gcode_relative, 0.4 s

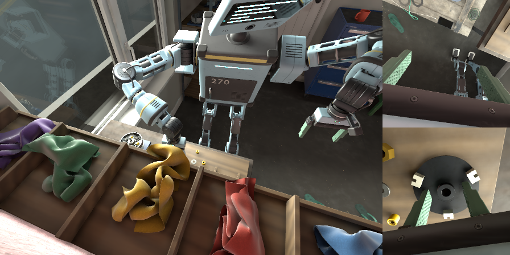R 430 -236 845, 0 0 -100, -2 -100 0, 52. L 432 340 1122, 0 0 -100, 0 -100 0, 110. Base. Camera 940 -54 1685, -63 -12 -76, -18 98 -1

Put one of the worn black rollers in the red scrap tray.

T1 G91 G1 X-0.7 Y-0.7 Z38.5
